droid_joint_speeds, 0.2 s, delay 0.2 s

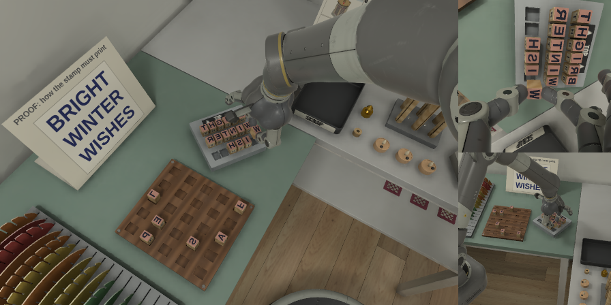R joints -11 36 -20 105 12 37 -26, 645 -49 81, 18 -2 -98, 98 -8 18, 17, tips 0 -22 175, 30 95 176, 0 19 178, -30 94 176. Torso joints 755. Camera 310 263 749, 40 -28 -87, -51 -86 5

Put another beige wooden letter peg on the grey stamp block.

[0.04, 0.07, 0.05, 0.03, 0.07, -0.12, 0.00, 0.99, 0.000, 0.000, 0.000, 0.000, 0.000, 0.000, 0.000, 0.000, 0.000, 0.000, 0.000, 0.000, 0.000]
